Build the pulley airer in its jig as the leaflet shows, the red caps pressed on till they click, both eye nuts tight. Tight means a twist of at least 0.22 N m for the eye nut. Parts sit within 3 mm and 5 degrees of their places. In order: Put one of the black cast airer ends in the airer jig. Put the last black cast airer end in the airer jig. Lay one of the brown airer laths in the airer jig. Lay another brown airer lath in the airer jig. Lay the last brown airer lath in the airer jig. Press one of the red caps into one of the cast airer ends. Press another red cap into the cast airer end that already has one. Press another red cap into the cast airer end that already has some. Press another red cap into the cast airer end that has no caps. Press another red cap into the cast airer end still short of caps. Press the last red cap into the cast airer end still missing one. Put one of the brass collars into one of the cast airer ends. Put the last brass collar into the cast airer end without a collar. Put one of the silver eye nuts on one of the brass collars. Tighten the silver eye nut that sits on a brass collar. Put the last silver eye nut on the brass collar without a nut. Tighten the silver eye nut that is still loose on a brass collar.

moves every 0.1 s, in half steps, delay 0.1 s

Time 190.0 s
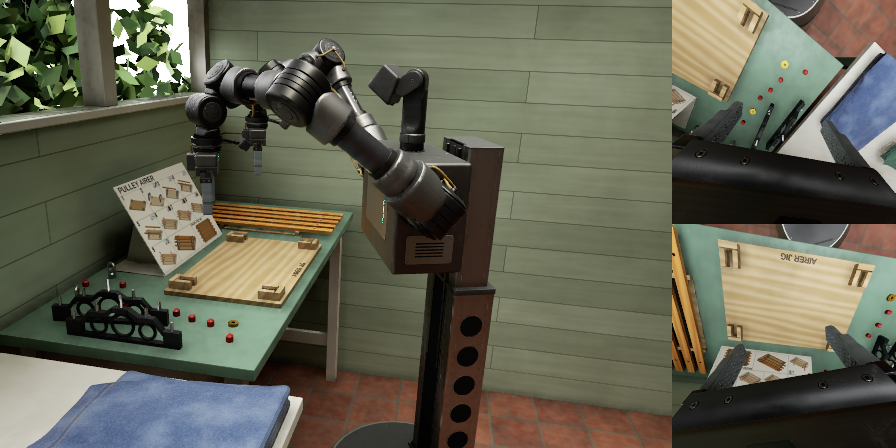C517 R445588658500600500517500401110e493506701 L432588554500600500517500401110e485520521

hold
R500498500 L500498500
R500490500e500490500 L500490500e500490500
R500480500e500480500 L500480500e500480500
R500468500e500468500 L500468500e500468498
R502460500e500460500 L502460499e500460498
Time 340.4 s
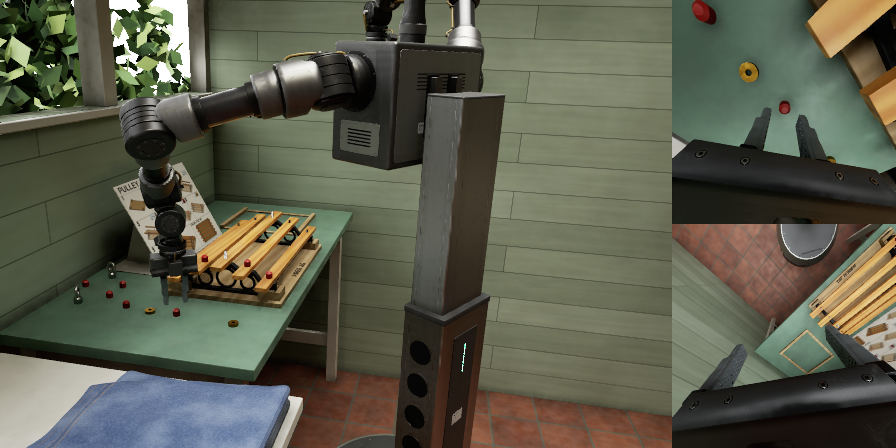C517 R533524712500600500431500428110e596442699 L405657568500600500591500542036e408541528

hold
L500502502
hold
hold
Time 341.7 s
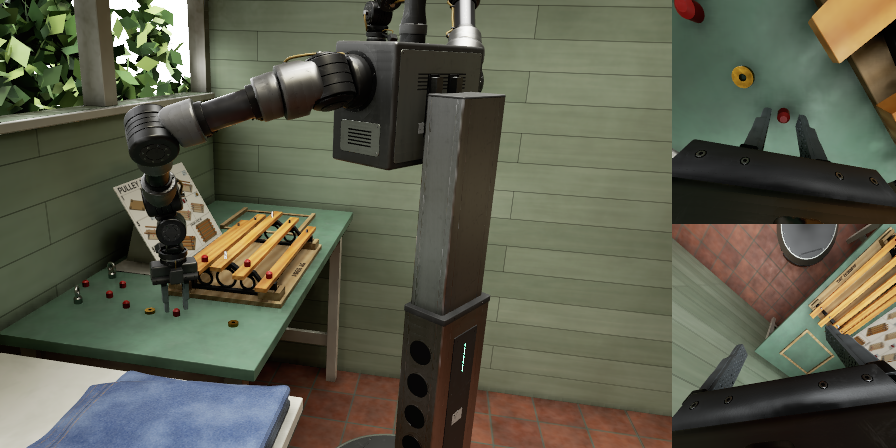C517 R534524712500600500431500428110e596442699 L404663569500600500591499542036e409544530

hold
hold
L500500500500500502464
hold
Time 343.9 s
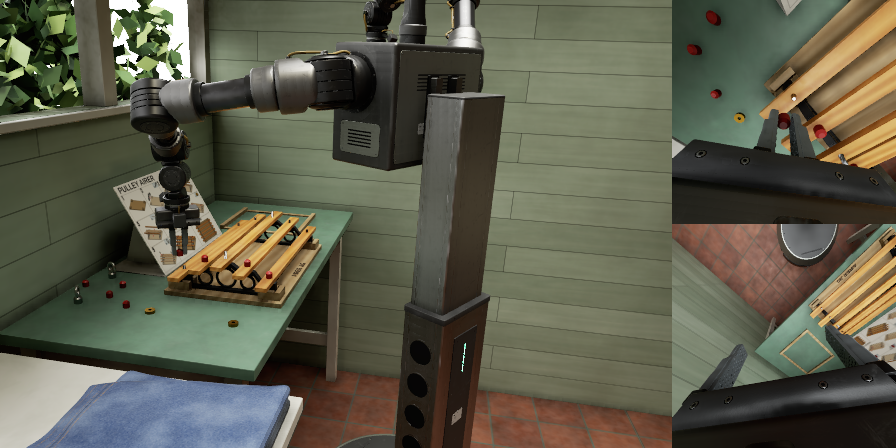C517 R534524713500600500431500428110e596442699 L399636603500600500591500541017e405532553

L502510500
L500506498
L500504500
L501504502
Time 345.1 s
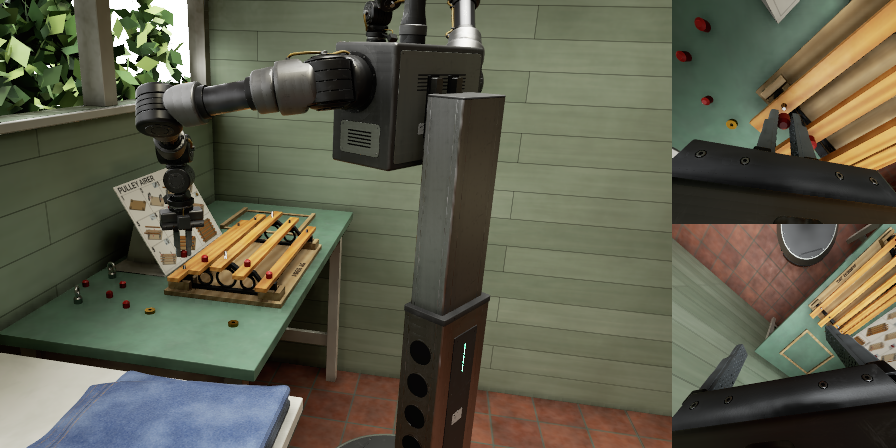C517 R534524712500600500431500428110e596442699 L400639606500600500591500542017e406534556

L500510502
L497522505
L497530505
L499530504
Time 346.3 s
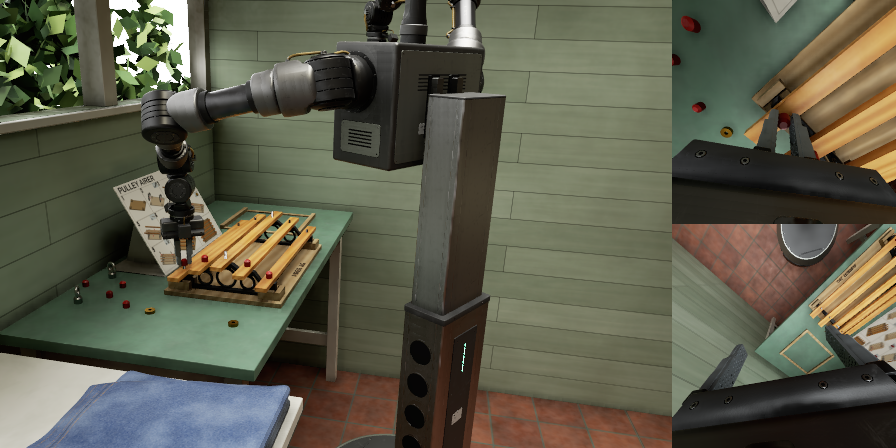C517 R534524712500600500431500428110e596442699 L400645608500600500591500542017e407539559

L501496496
L500498498
L502504499
L502508499
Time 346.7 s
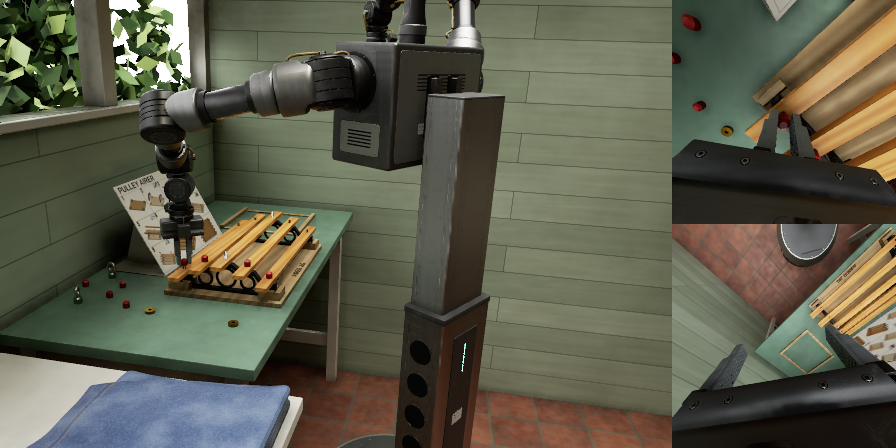C517 R533524712500600500431500428110e596442699 L400645607500600500591500542017e407538558

hold
hold
hold
hold
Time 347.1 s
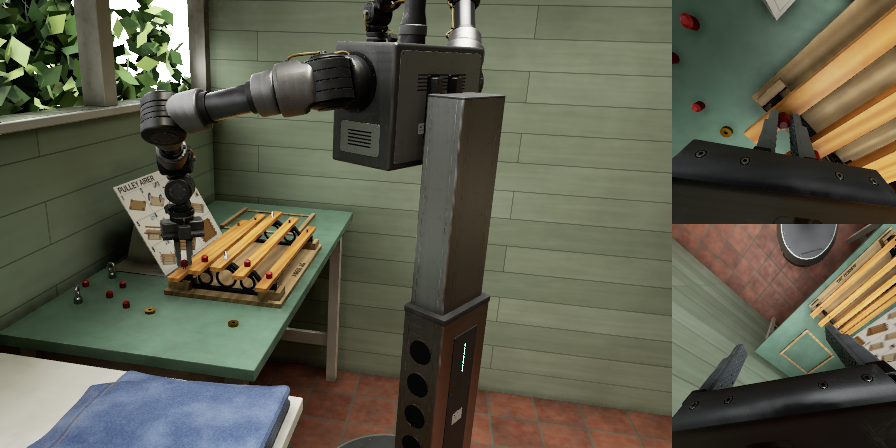C517 R534524712500600500431500428110e596442699 L400646607500600500591500542017e407539559

hold
L502506500
L502514500
L502518500
L500516500
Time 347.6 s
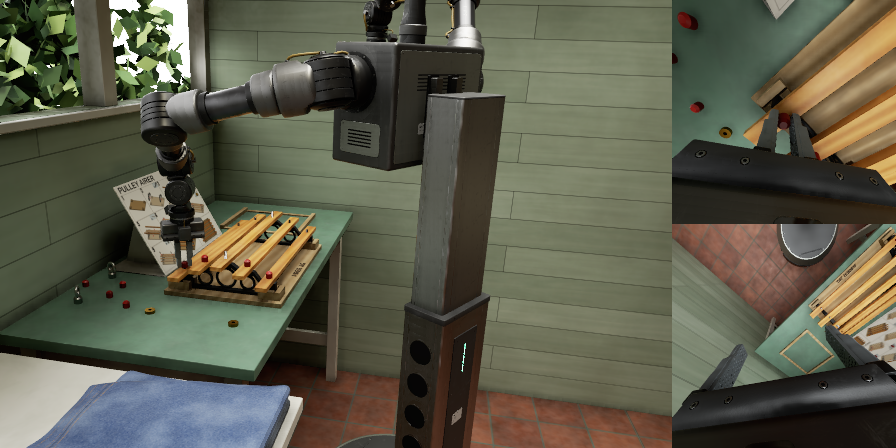C517 R534524712500600500431500428110e596442699 L400647607500600500591500542017e407540559

hold
hold
L500506498
L500500500
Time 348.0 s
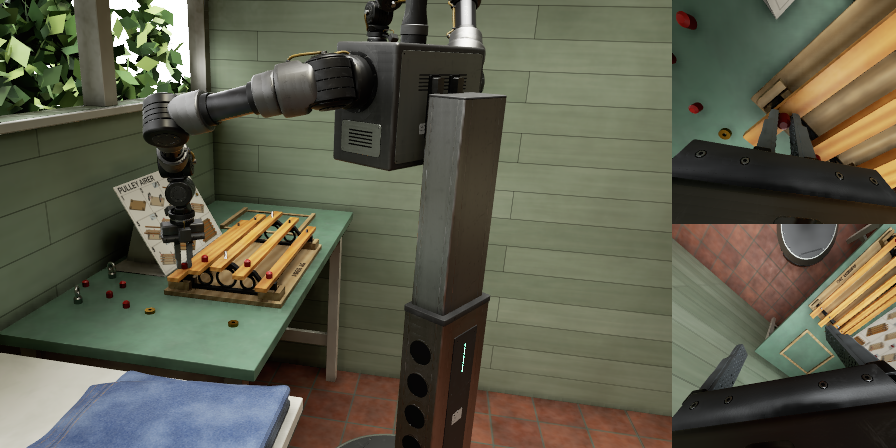C517 R534524712500600500431500428110e596442699 L400648607500600501591500542017e407540559

hold
hold
hold
L500500500500500500519
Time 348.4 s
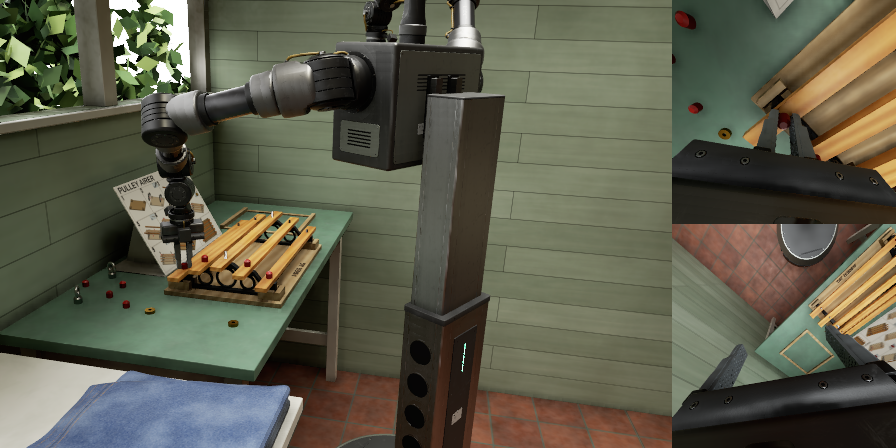C517 R533524712500600500431500428110e596442699 L400648607500600500591500542017e407540559

hold
hold
hold
hold
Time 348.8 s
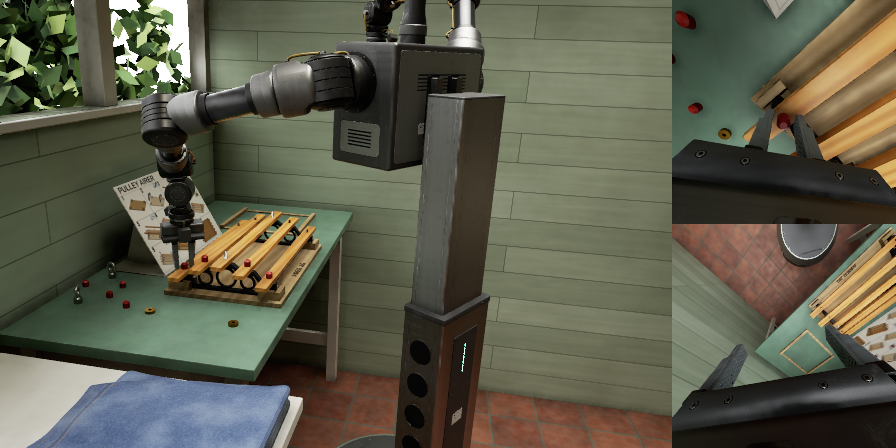C517 R534524712500600500431500428110e596442699 L400648607500600500591500542036e407540559

hold
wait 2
L498474500
L497450497
L492446492500502500500
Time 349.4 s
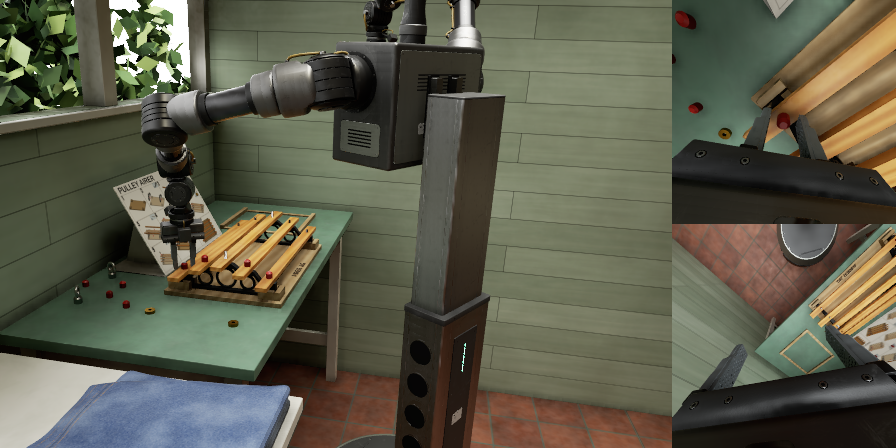C517 R534524712500600500431500428110e596442699 L400647607500600500591500542036e407540559

L482466481
L455486463498500500500
L425502443500494500500
L406520428500494500500
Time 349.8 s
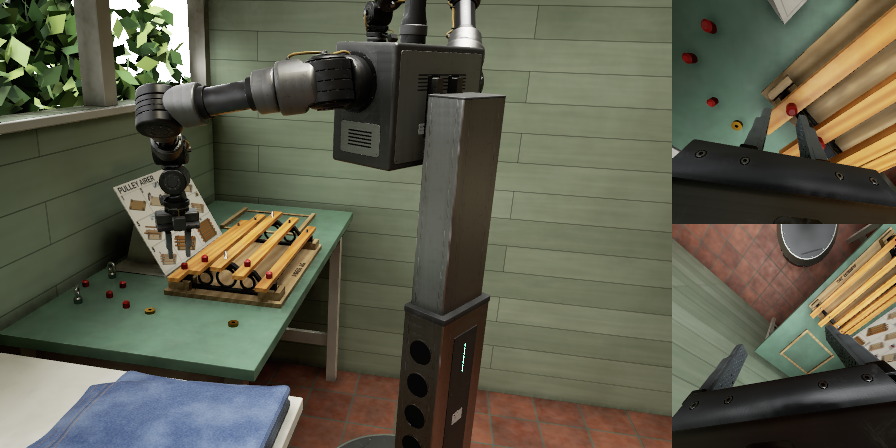C517 R534524712500600500431500428110e596442699 L396639604500600500591500541036e405534555

L404534420500494500500
L409550417e504524493
L419560419500502502500
L439562430
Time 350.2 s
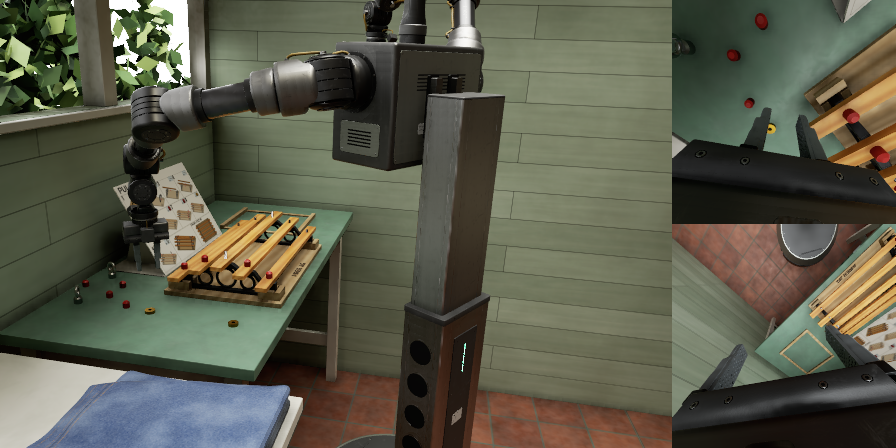C517 R533524712500600500431500428110e596442699 L379645589501600500589499545036e406537550

L457552447500506502500
L476536470
L491522487
L499514498
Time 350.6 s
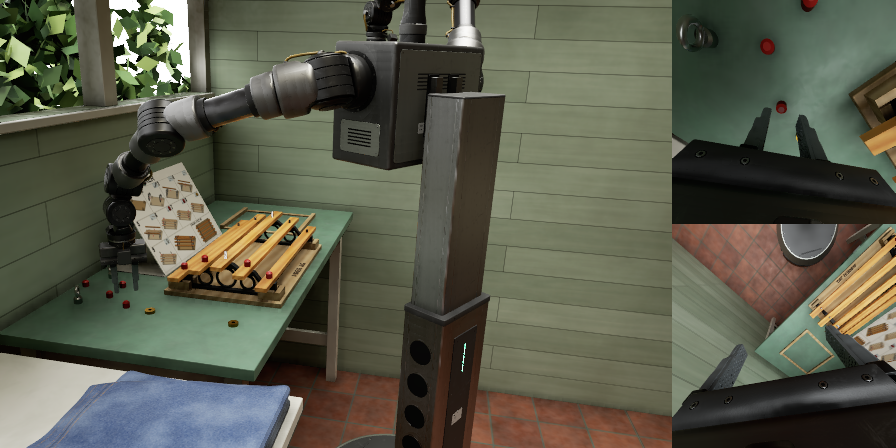C517 R534524712500600500431500428110e596442699 L369655578500600500591500542036e408544552

L500508502
L500504502
L500502500
L500502498
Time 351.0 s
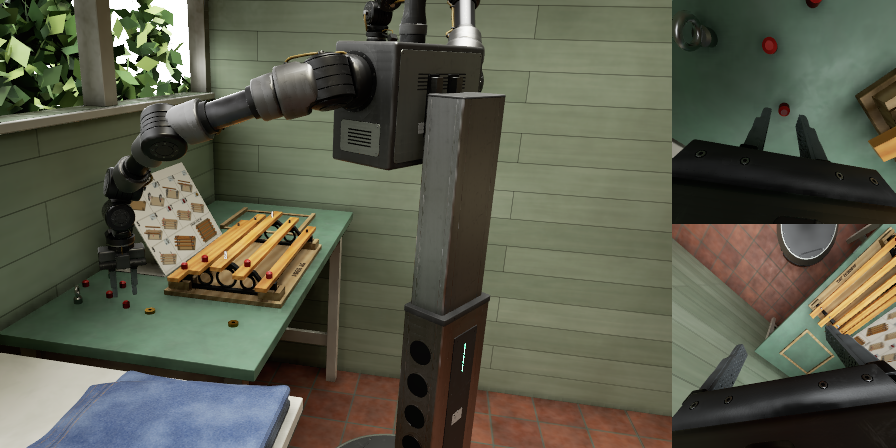C517 R534524712500600500431500428110e596442699 L369657578500600500591500542036e408546553

hold
hold
hold
L502516500
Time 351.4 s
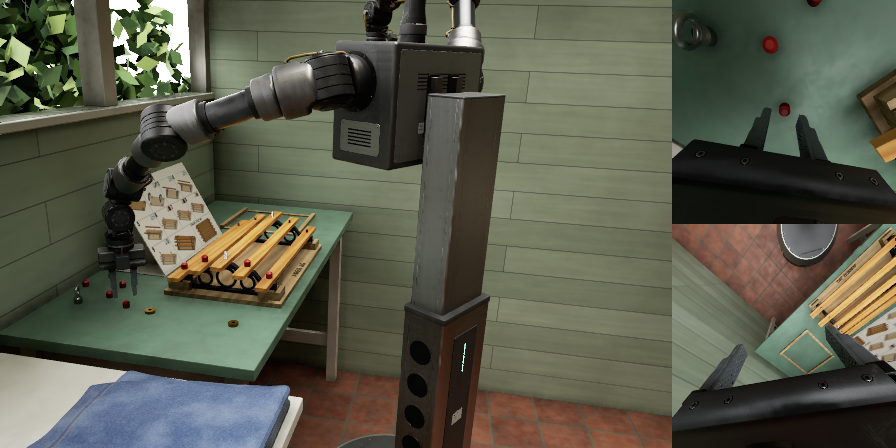C517 R534524712500600500431500428110e596442699 L369657578500600500591500542036e409546553

L502532500
L502542500
L498536500502500500500
L500524500
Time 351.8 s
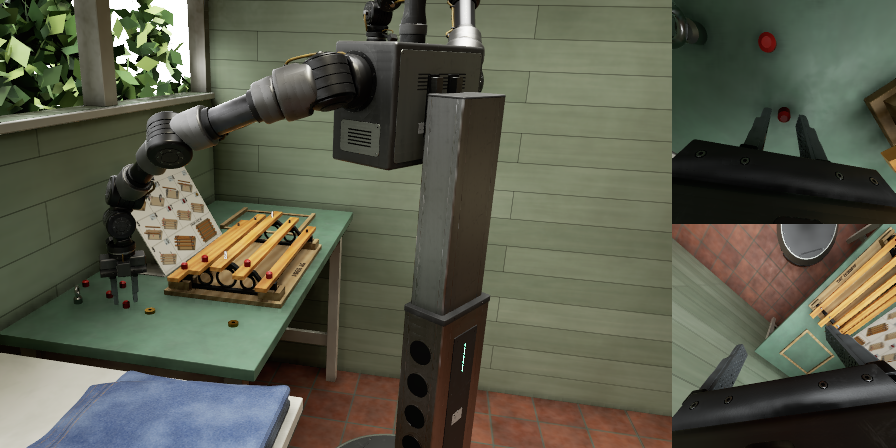C517 R534524712500600500431500428110e596442699 L369663578500600500591500542036e410551556

hold
hold
L500498500500500500464
hold
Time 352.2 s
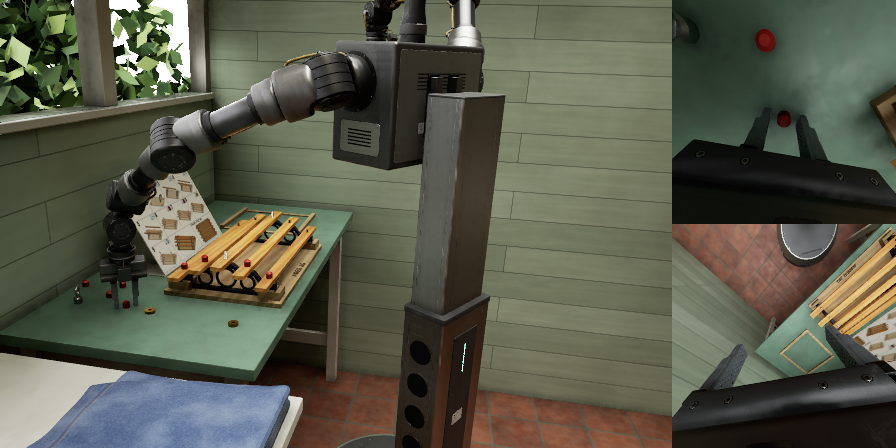C517 R534524712500600500431500428110e596442699 L369665578500600500591500542036e412554557

hold
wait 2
L500500500
hold
hold
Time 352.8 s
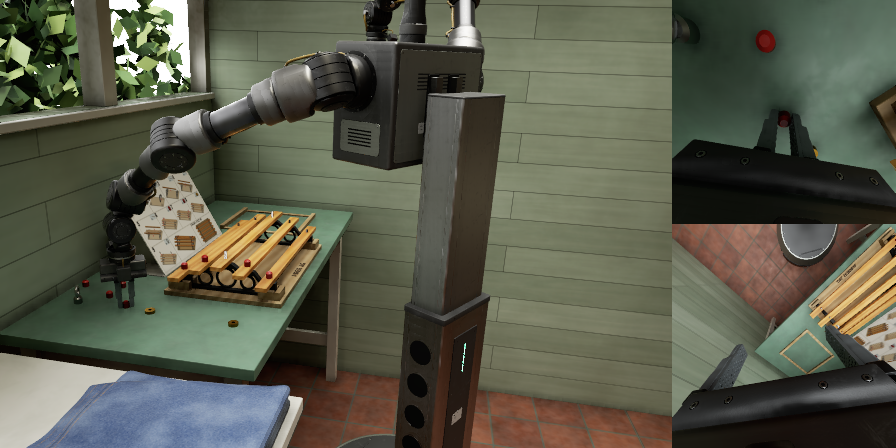C517 R534524712500600500431500428110e596442699 L369665578500600500591500542018e412553557

L500484500
L503466505
L514444520
L532434540
L549424561
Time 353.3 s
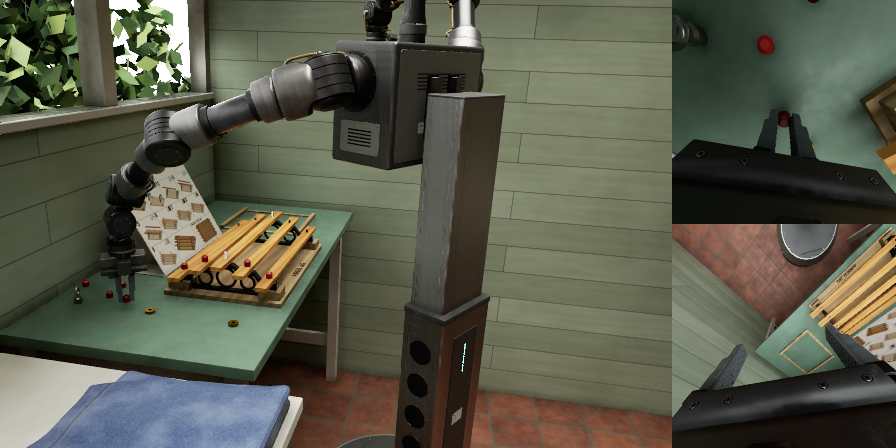C517 R533524712500600500431500428110e596442699 L370660579500600500591500542018e409548554

L561420574
L563420581
L562424585
L561426589
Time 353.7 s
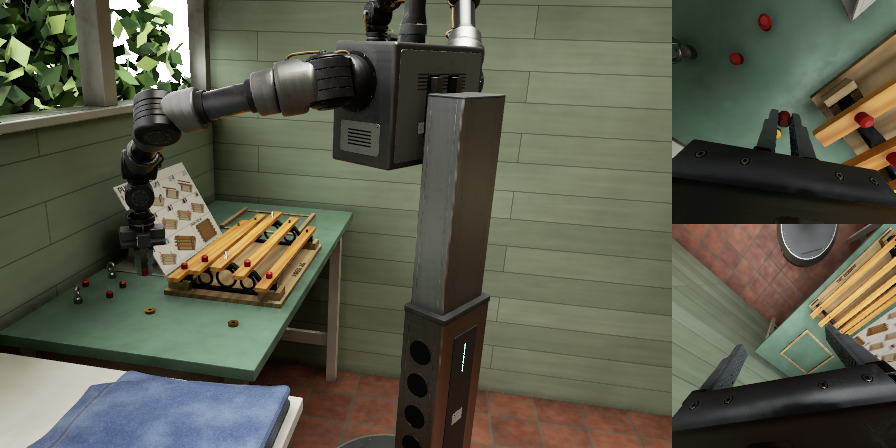C517 R534524712500600500431500428110e596442699 L380645592499600501591500542018e406537551

L560432586
L551444572
L536460548498502500500
L520478527
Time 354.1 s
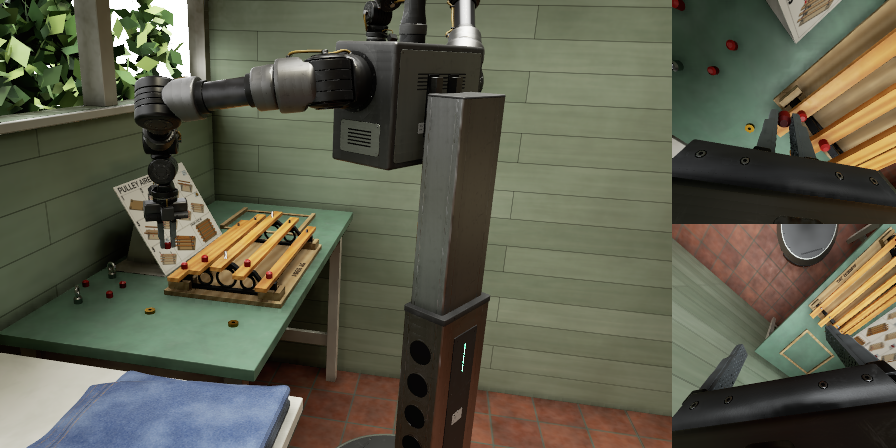C517 R534524712500600500431500428110e596442699 L391632608500600501591500542018e405530557

L508492510
hold
hold
hold
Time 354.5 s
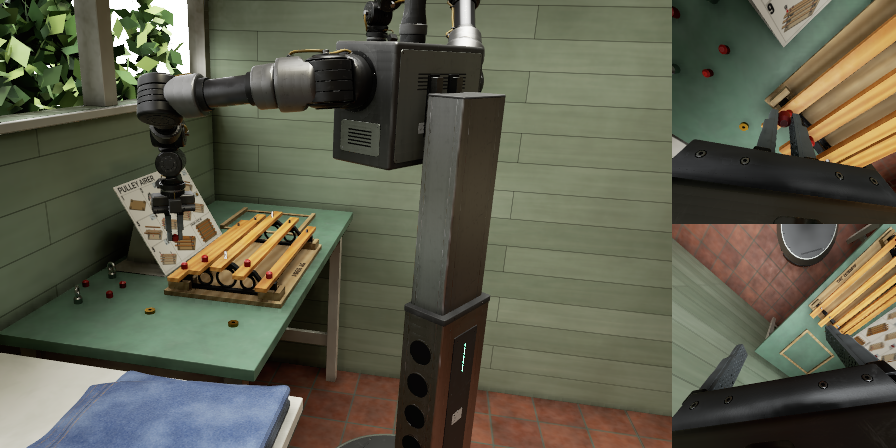C517 R534524712500600500431500428110e596442699 L394629611500600500591500541018e405529560

B500500499
B501500492
B504500480
R502500500 L501500502 B507500464
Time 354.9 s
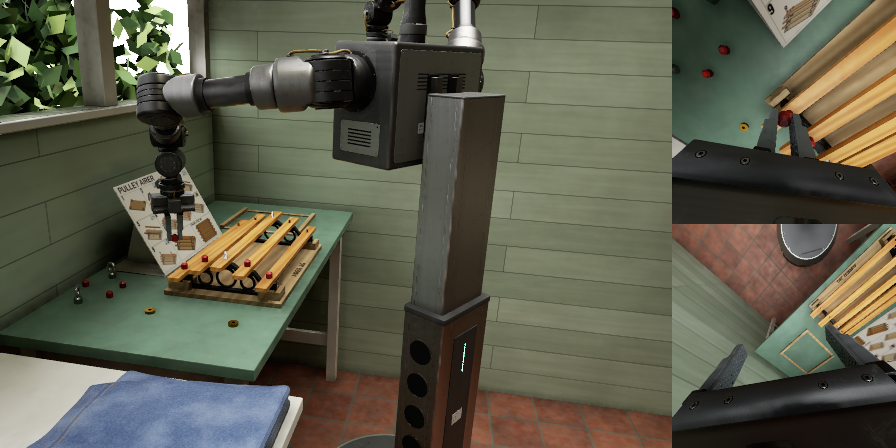C517 R534524712500600500430500428110e597442699 L393629612500600500592500540018e405529561

L501500506 B510500450
R504502507 B512499438
B514499430
L503498503 B515499425
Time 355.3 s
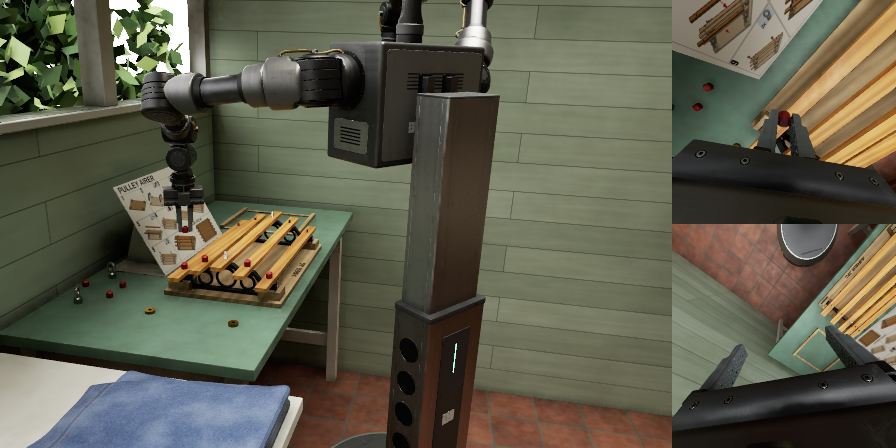C517 R549524716500600500421500438110e610442695 L396629636500600500596500528018e401529584

L502498500 B516499423
B515499425
B514499429
R500500498 B513499437
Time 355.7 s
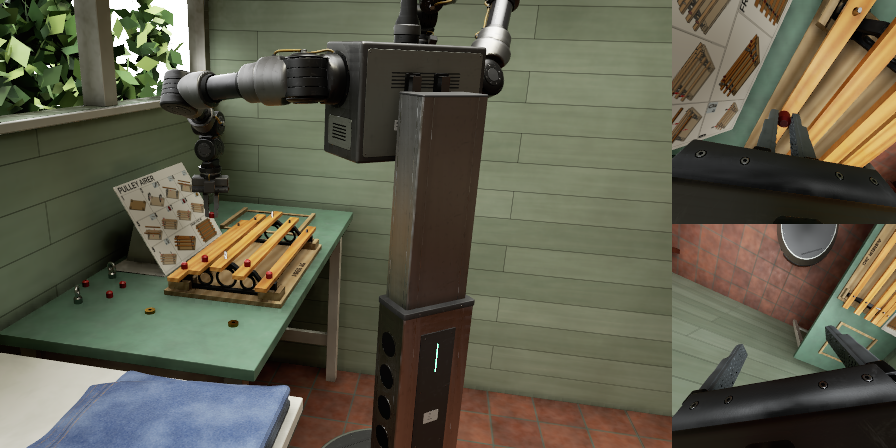C517 R575524720500600500410500456110e629442686 L408629674500600500600500507018e402529622

B511499447
B508500461
R497498497 L499500496 B505500477
L496500493
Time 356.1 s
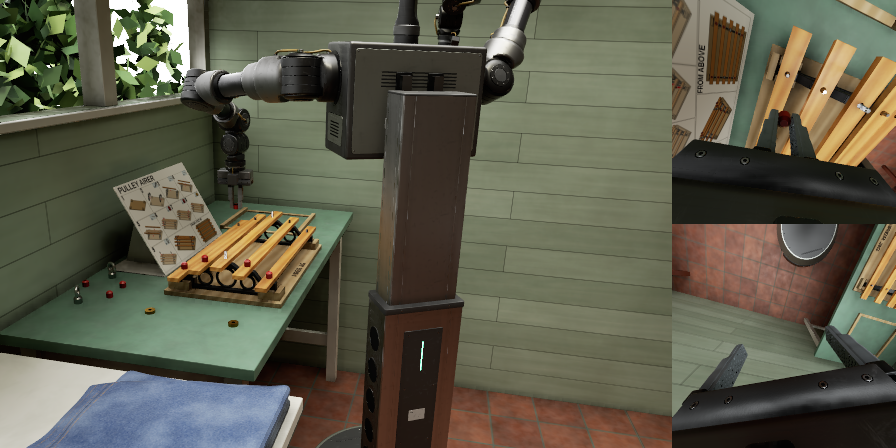C517 R594525719500600500404500471110e642442676 L422629700500600500600500491018e407529649

R493498496 L494500492
hold
hold
hold
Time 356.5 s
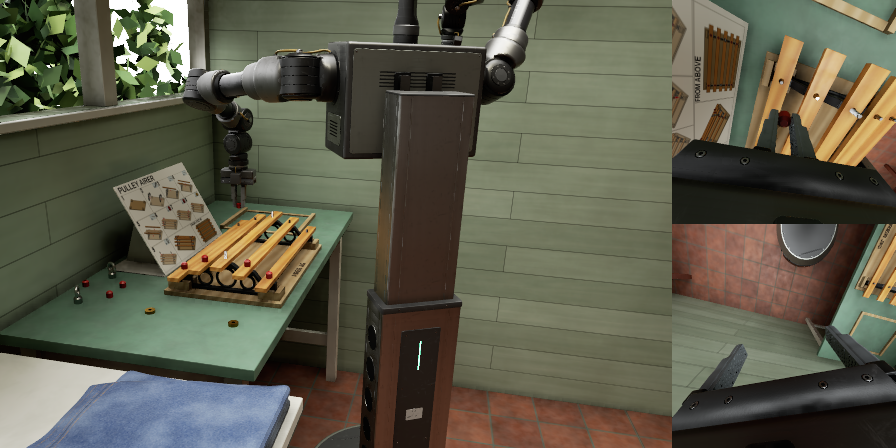C517 R595524718500600500404500472110e643442676 L423629701500600500599500490018e407529651

hold
R502500500
hold
hold
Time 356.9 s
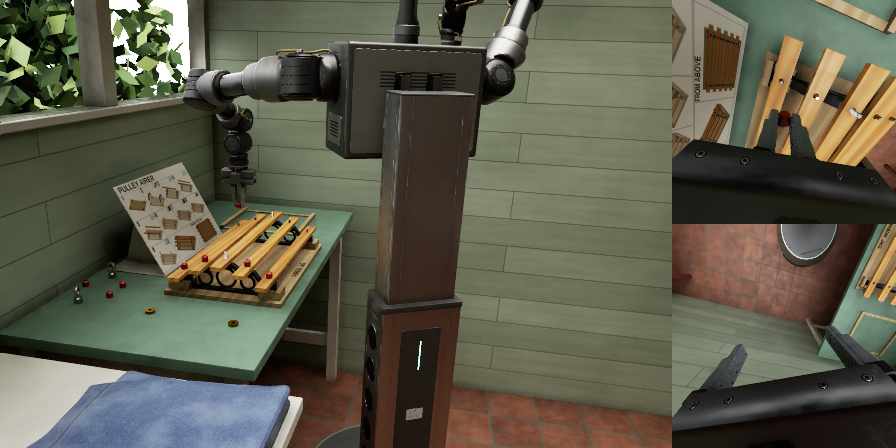C517 R595525719500600500404500472110e642442676 L423629701500600500599500490018e407529651

L525500508
L553500519
L572500527500498500500
L570502525
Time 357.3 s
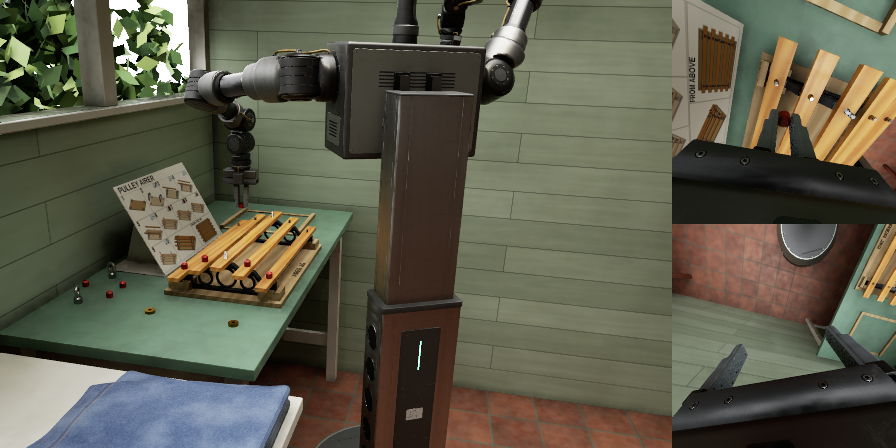C517 R594524718500600500404500472110e642442676 L427629702500600500599500490018e409529653

L545506517
L519510505
L500510500
L496508499
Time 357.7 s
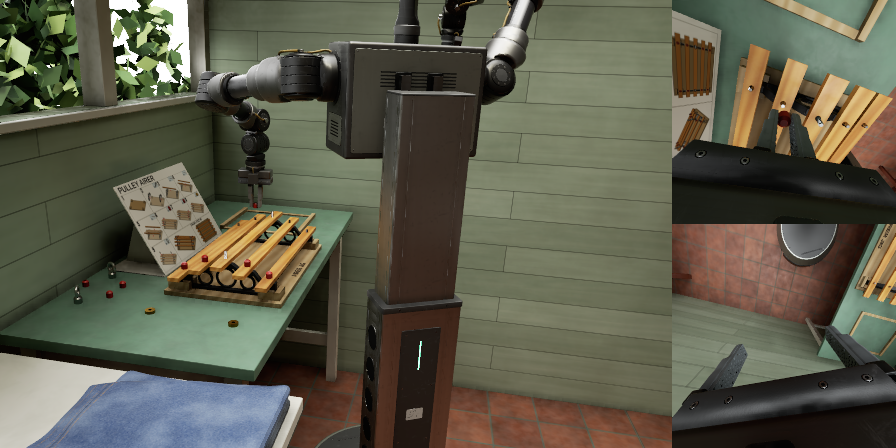C517 R595524719500600500404500472110e642442676 L437630706500600500600500491018e414531658

hold
L502502500
hold
hold
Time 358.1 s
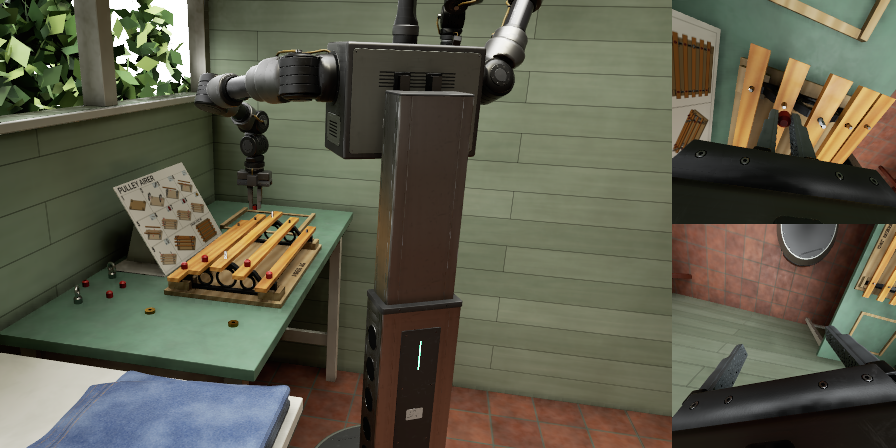C517 R594524718500600500404500472110e642442676 L436631706500600500600500491018e414532658

hold
hold
hold
hold
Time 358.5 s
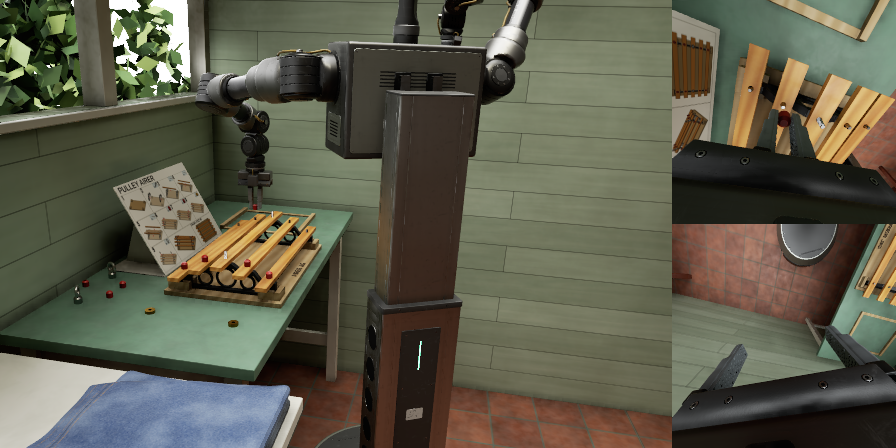C517 R595524718500600500404500472110e642442676 L436631706500600500600500491018e414532658

L500500500
hold
hold
L500512500
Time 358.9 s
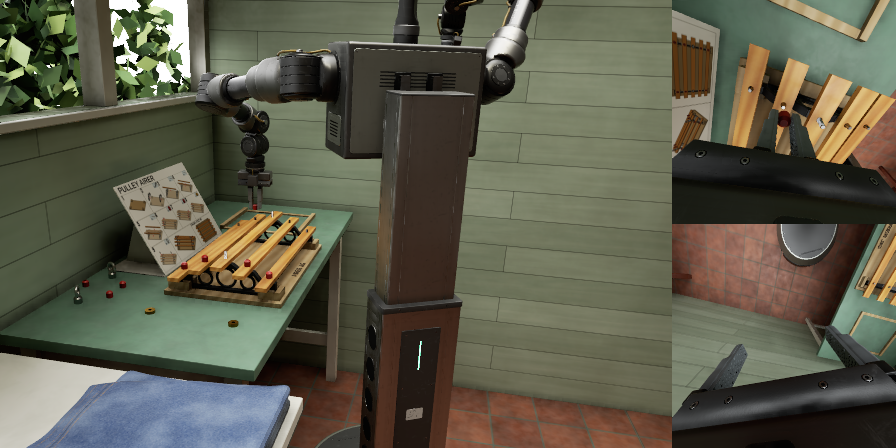C517 R595524719500600500404500472110e642442676 L436631706500600500600500491018e414532658

L498524500
L498532500
L500532500
L500528500
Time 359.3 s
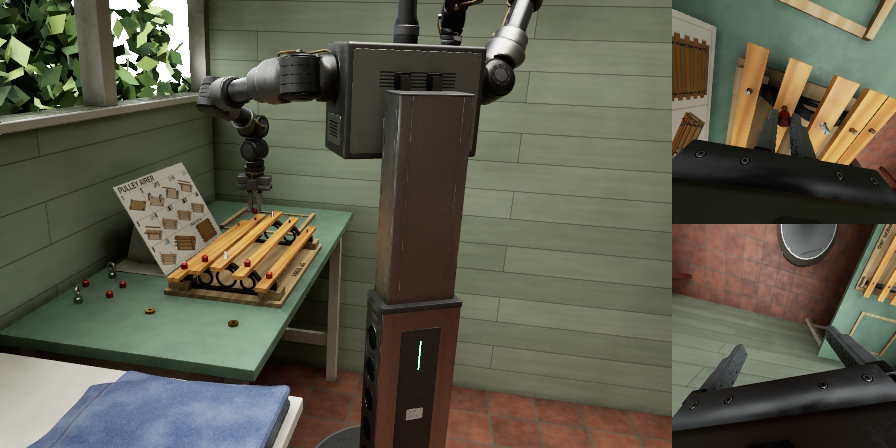C517 R595524718500600500404500472110e642442676 L436636706500600500600500491018e415534658

L502522500
L500512500
hold
hold
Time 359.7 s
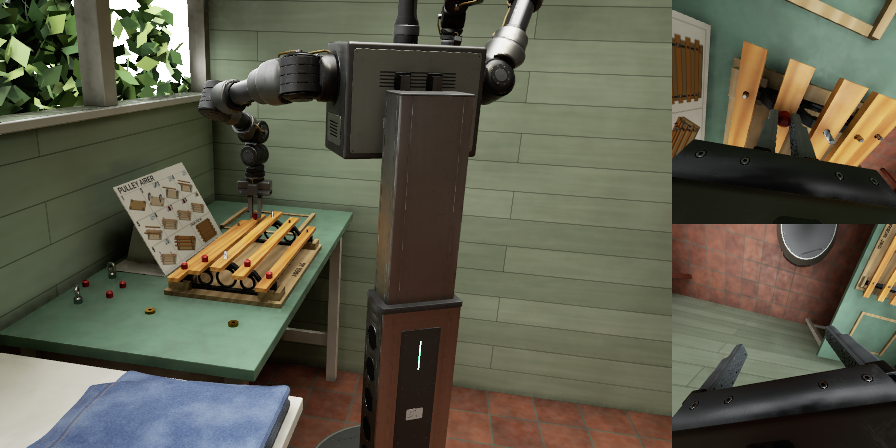C517 R595524719500600500404500472110e642442676 L436639706500600500600500491018e416537659

hold
L500508500
L500514500
L500518498
L500516498
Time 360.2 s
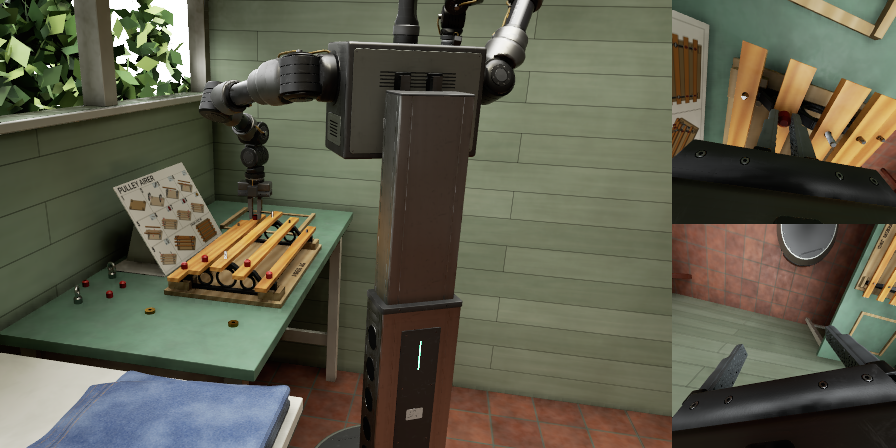C517 R595524718500600500404500472110e642442676 L436641706500600500600500491018e417538659

L500516498
hold
L500510500
L500504500
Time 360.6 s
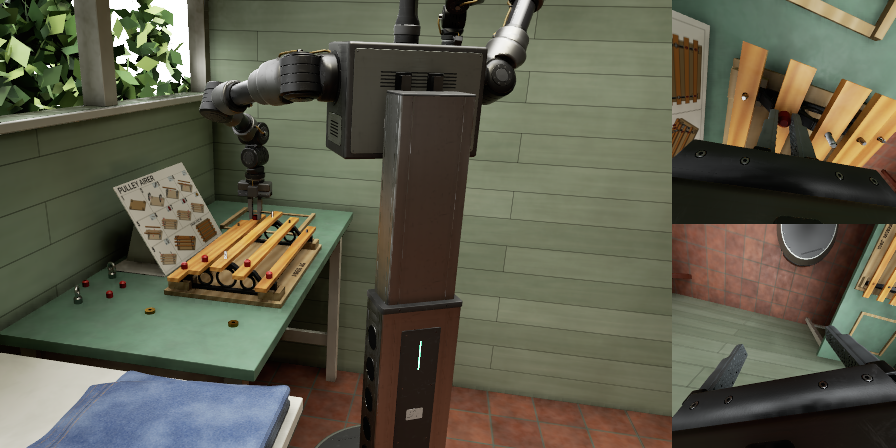C517 R595524718500600500404500472110e642442676 L436641706500600501600500491018e417538659

hold
L500502500
hold
hold
L500502500500500500519
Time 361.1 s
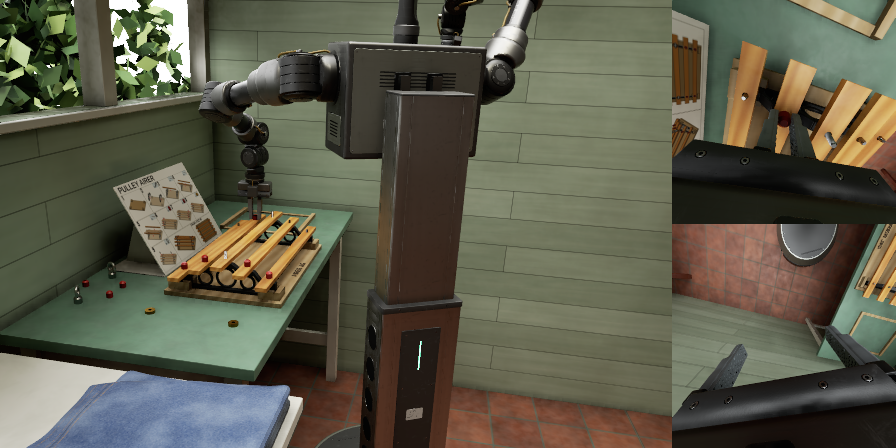C517 R595524718500600500404500472110e642442676 L436641706500600500600500491018e417538659

hold
hold
hold
hold
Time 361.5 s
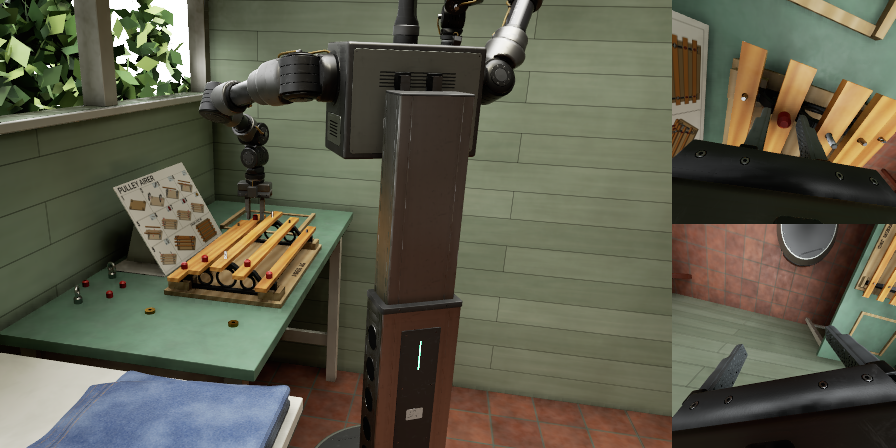C517 R595524719500600500404500472110e642442676 L436641706500600500600500491037e417538659

hold
L500480498
L497462495
L480454479
L459464455500498500500
L436474421498490500500
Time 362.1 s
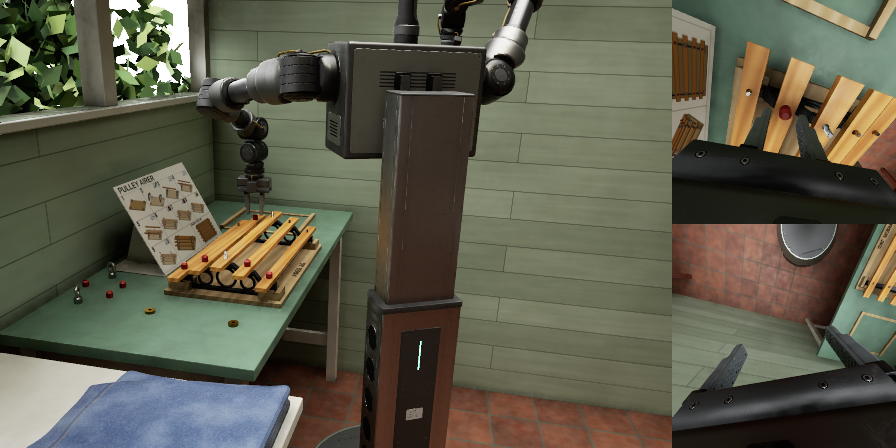C517 R595524719500600500404500472110e642442676 L435636705500600501600500491037e414535657

L424480398498482500500
L424490379500470500500
L431498375500458500500e430484381
L437508368500446500500
